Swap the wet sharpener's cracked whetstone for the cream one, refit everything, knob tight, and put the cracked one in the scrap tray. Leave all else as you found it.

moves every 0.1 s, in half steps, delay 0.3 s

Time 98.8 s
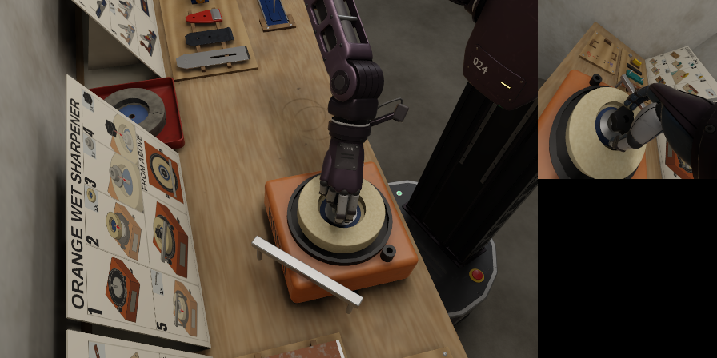C556 R533671355501600500496500400057t512504604i520574605m505574605r492534556l482533550e523606440

hold
hold
hold
R503500501
hold
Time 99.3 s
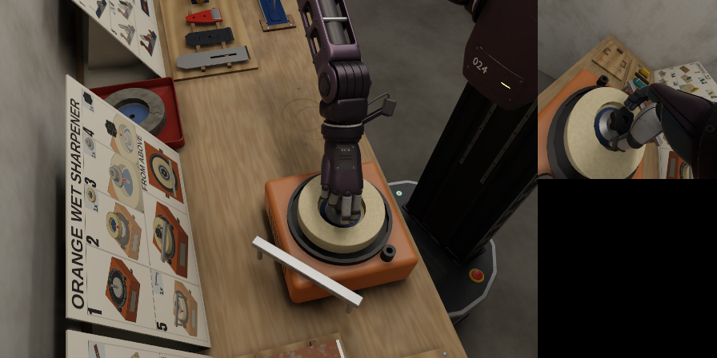C556 R533671355501600499504499400057t512504604i520574605m505574605r492534556l482533550e523607441

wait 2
Rt500505500i500495500m501495500
hold
Rt500505500i500495500m500495500
Rt500505500i500495500m500495500
Rt500505500i500495500m500495500
Rt500504500i500495500m500495500
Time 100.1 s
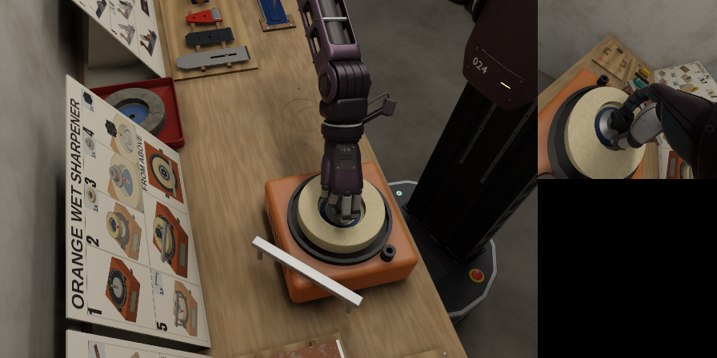C556 R533671355501600499504499400049t512508604i520570605m506570605r492534556l482533550e523607441

Rt500504500i500495500m500495500
Rt500504500i500498500m500495500
Rt500504500i500501500m500501500
Rt501506499i500496499m500497499
